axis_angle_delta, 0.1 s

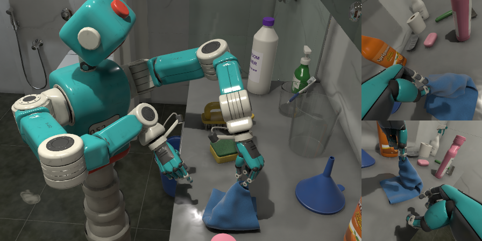R 340 69 76, 25 50 -83, 90 -43 1, 22, tips 10 9 82, 10 53 83, 4 28 49, -7 27 43, -14 26 39. L 458 118 107, -6 -27 -96, -99 -9 8, 0, tips 8 -26 81, 11 -36 82, 4 -30 42, -6 -28 37, -14 -28 34. Camera 789 -336 654, -62 53 -58, 65 76 1

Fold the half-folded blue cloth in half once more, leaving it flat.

right position: 0.0 0.0 0.0; gripper: 2.2; thumb: 0.0 0.0 0.0; index: 0.0 0.0 0.0; middle: 0.0 0.0 0.0; ring: 0.1 0.1 0.0; little: 0.0 0.0 0.0
left position: -0.7 1.7 -1.7; rotation: 0.19 -0.73 0.65 2.3; thumb: 0.4 -1.3 -0.5; index: 0.1 1.0 -0.4; middle: 0.0 0.0 0.0; ring: 0.0 0.0 0.0; little: 0.0 0.0 0.0
